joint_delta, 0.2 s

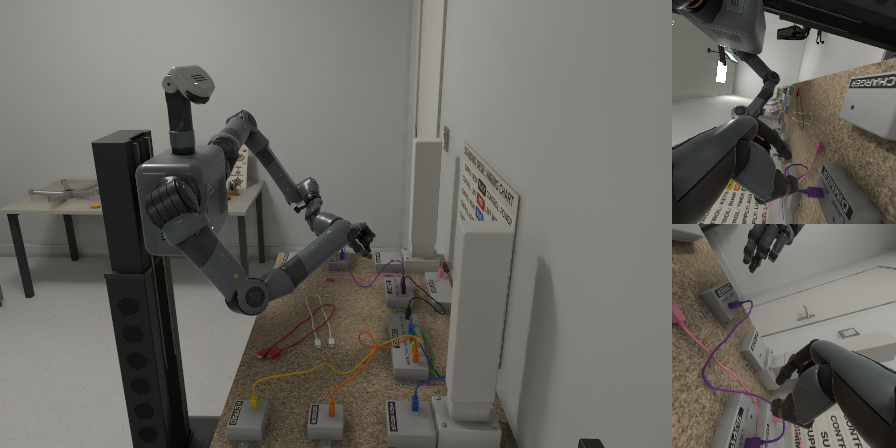R joints 30 2 -34 89 -157 47 137, 556 194 147, 62 11 -78, 17 95 27, 9, tips 17 29 123, 25 64 125, 6 43 75, -13 40 67. L joints 62 106 -122 96 11 69 -9, 400 413 126, 56 -40 -72, 29 92 -28, 11, tips 17 -27 124, 25 -66 125, 6 -44 75, -13 -40 67. Torso joints 647. Base. Camera 497 -1399 808, -3 94 -34, 100 3 0

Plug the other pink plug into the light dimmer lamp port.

R618505462401603533514501t500500500i500500500m500500500r500500501 L521524515509439496522501t500500500i500499500m500500499r500500500 B500500500
